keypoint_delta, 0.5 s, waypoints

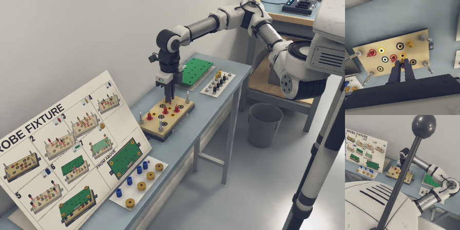R -17 631 918, 0 100 0, 51 0 86, 11. Base. Camera 710, -1 61 79, 100 1 0

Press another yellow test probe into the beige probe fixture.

R499519500506499509494499490 B500500500
